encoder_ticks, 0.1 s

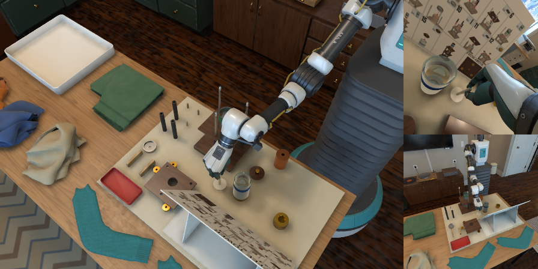R joints 43 8 53 10 -59 -6, 660 -308 91, 0 0 -100, 100 1 0, 0, tips 15 35 124, 16 54 125, 6 44 66, -9 40 58, -21 40 53. Torso joints 417. Base. Camera 1127 36 1199, -42 -38 -83, -63 78 -3
2538,2144,2655,2162,1373,1977,0,15,35,124,16,54,125,6,44,66,-9,40,58,-21,40,53,417,0,0,2048

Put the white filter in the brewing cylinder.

2537,2146,2692,2161,1338,1983,0,16,50,119,18,40,119,6,44,64,-10,40,58,-21,40,52,417,0,0,2048
